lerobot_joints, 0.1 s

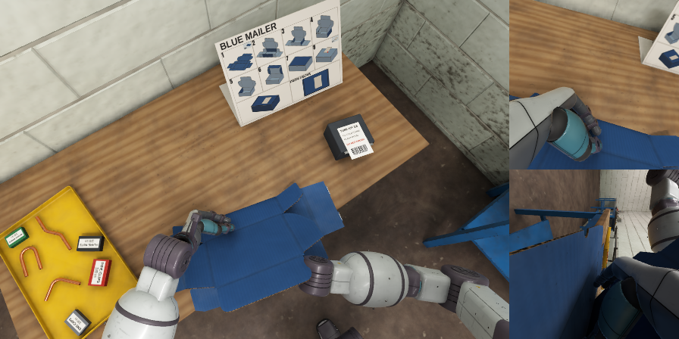R joints 29 27 -43 124 4 -41 -47, 590 38 19, 87 -2 -49, 6 100 6, 113, tips 21 -10 151, 29 119 156, 6 130 155. L joints 70 44 -57 108 68 -70 83, 653 48 66, -36 -66 -66, -80 -14 58, 2, tips 21 -46 153, 30 -70 154, 6 -66 152. Torso joints 468. Base. Camera 483 57 978, 28 -18 -94, -56 -83 0
{"right_j1.pos": 29.5, "right_j2.pos": 27.1, "right_j3.pos": -43.1, "right_j4.pos": 124.5, "right_j5.pos": 3.5, "right_j6.pos": -40.9, "right_j7.pos": -47.2, "right_grip.pos": 95, "right_thumb_x.pos": 20.9, "right_thumb_y.pos": -9.5, "right_thumb_z.pos": 151.5, "right_index_x.pos": 29.1, "right_index_y.pos": 118.7, "right_index_z.pos": 155.9, "right_middle_x.pos": 5.7, "right_middle_y.pos": 130.0, "right_middle_z.pos": 154.9, "left_j1.pos": 69.8, "left_j2.pos": 44.0, "left_j3.pos": -57.1, "left_j4.pos": 107.5, "left_j5.pos": 67.7, "left_j6.pos": -69.6, "left_j7.pos": 83.4, "left_grip.pos": 1, "left_thumb_x.pos": 21.5, "left_thumb_y.pos": -45.8, "left_thumb_z.pos": 153.3, "left_index_x.pos": 29.9, "left_index_y.pos": -70.5, "left_index_z.pos": 154.4, "left_middle_x.pos": 6.1, "left_middle_y.pos": -65.6, "left_middle_z.pos": 152.0, "t1.pos": 467.6, "forward.pos": 0.0, "left.pos": 0.0, "turn_left.pos": 0.0}

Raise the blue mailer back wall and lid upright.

{"right_j1.pos": 29.9, "right_j2.pos": 27.1, "right_j3.pos": -43.1, "right_j4.pos": 123.9, "right_j5.pos": 4.0, "right_j6.pos": -41.0, "right_j7.pos": -47.2, "right_grip.pos": 93, "right_thumb_x.pos": 25.9, "right_thumb_y.pos": -8.6, "right_thumb_z.pos": 151.8, "right_index_x.pos": 31.3, "right_index_y.pos": 113.8, "right_index_z.pos": 156.9, "right_middle_x.pos": 5.7, "right_middle_y.pos": 130.3, "right_middle_z.pos": 154.9, "left_j1.pos": 69.3, "left_j2.pos": 44.0, "left_j3.pos": -57.5, "left_j4.pos": 107.5, "left_j5.pos": 67.5, "left_j6.pos": -69.3, "left_j7.pos": 83.4, "left_grip.pos": 12, "left_thumb_x.pos": 21.5, "left_thumb_y.pos": -45.7, "left_thumb_z.pos": 153.3, "left_index_x.pos": 29.9, "left_index_y.pos": -70.7, "left_index_z.pos": 154.5, "left_middle_x.pos": 4.1, "left_middle_y.pos": -90.2, "left_middle_z.pos": 161.6, "t1.pos": 466.6, "forward.pos": 0.0, "left.pos": -0.1, "turn_left.pos": 0.0}
